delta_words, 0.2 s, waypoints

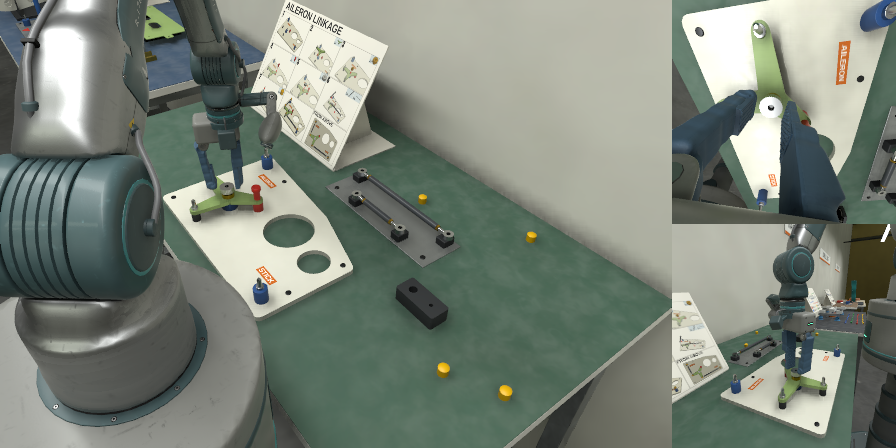R -211 615 889, 0 100 0, 98 0 20, 35. Base. Camera 684, 0 64 77, 100 1 0

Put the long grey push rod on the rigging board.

R right 31 up 25 away 1 tipaway 0 B500499500
